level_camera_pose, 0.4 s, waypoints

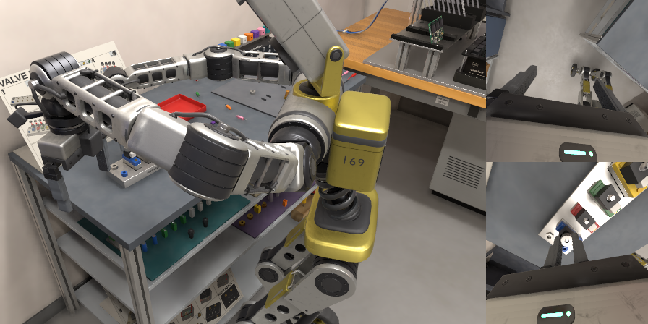R -336 711 1063, 0 100 0, 97 0 24, 20. L -279 489 607, 0 100 0, 30 0 95, 110. Base. Camera 805, 0 59 81, 100 -1 0
R416678516500600500597500524020 L430622402500600500530500595110 B500500500

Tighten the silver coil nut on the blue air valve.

R416678516500600500599500487014
